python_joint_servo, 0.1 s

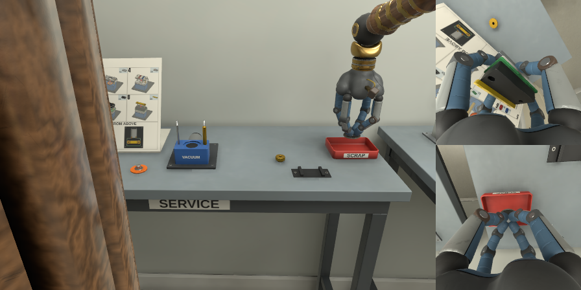R joints 72 92 -116 75 99 -66 -34, 643 -691 75, 0 0 -100, 82 57 0, 8, tips 0 -13 176, 14 0 177, 0 14 178, -13 0 176. L joints 34 94 -103 94 92 -76 52, 720 131 165, 0 0 -100, -99 14 0, 38, tips 0 32 176, 51 1 178, 0 -25 173, -52 2 177. Torso joints 409. Base. Camera -231 -221 465, 90 -7 -43, -9 -100 -2
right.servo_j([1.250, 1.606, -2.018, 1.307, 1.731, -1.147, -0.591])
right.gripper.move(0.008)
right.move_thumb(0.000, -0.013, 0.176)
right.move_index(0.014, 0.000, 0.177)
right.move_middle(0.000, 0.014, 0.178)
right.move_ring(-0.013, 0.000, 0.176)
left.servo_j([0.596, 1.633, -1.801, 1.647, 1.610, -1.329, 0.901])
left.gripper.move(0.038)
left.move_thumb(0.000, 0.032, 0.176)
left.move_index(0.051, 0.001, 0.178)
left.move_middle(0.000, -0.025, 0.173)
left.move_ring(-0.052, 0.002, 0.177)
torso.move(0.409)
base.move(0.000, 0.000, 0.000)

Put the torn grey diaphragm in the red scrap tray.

right.servo_j([1.240, 1.568, -2.028, 1.273, 1.711, -1.131, -0.639])
right.gripper.move(0.000)
right.move_thumb(0.000, 0.001, 0.167)
right.move_index(-0.012, 0.003, 0.159)
right.move_middle(0.002, -0.013, 0.158)
right.move_ring(0.006, 0.001, 0.164)
left.servo_j([0.594, 1.622, -1.810, 1.644, 1.600, -1.321, 0.902])
left.gripper.move(0.023)
left.move_thumb(0.000, 0.026, 0.173)
left.move_index(0.020, 0.004, 0.165)
left.move_middle(-0.001, -0.024, 0.173)
left.move_ring(-0.023, 0.007, 0.166)
torso.move(0.419)
